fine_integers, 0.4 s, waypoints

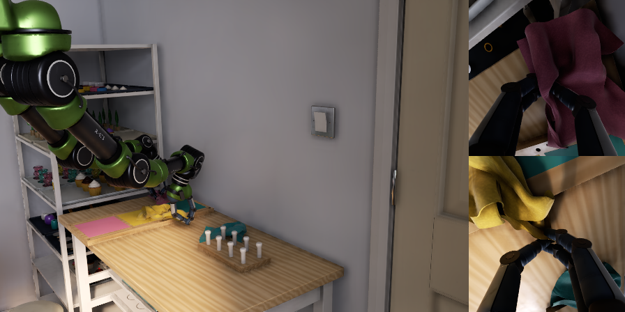R 609 80 803, 23 2 -97, 93 -29 22, 0, tips 0 -3 144, 12 4 147, -12 -2 145. L 683 445 800, 0 17 -99, 82 -57 -10, 0, tips 0 6 145, 12 -3 146, -12 -3 146. Base. Camera -204 -1303 1383, 59 78 -21, 80 -60 -3
60919,7981,80346,24070,17934,2939,0,0,-292,14417,1151,417,14708,-1152,-188,14462,68349,44499,79971,-26525,-13730,-1179,0,0,647,14483,1152,-315,14559,-1151,-332,14614,0,0,0

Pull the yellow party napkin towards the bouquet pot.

60748,7183,80103,24080,17826,2747,0,0,2769,12251,1152,-2412,13035,-1152,-2219,13109,68418,44800,79986,-26471,-13737,-1245,0,0,-2531,12300,1152,2058,13171,-1152,2144,13131,2,-6,-1
